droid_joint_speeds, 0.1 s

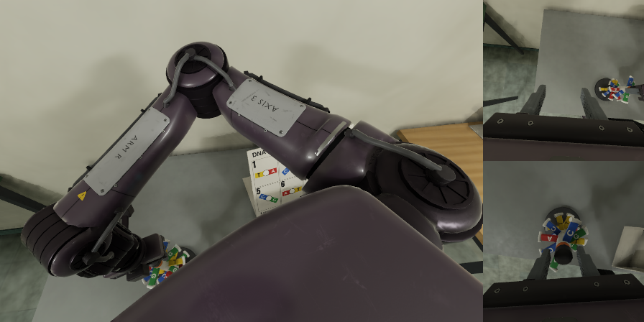R joints 93 -7 -105 103 -75 -1 35, 297 94 237, 1 -2 -100, -27 -96 2, 45. L joints 110 97 -85 126 -84 12 -87, 412 358 439, 40 -23 -89, -50 -87 0, 60. Torso joints 868. Base. Head -38 56. Camera 111 -40 787, 44 -35 -83, -62 -79 0

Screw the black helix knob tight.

[0.25, -0.05, -0.18, 0.09, 0.28, 0.13, -2.13, 0.59, 0.00, 0.00, 0.00, 0.00, 0.00, 0.00, 0.00, 0.46, 0.000, 0.000, 0.000, 0.00, 0.00, 0.00]
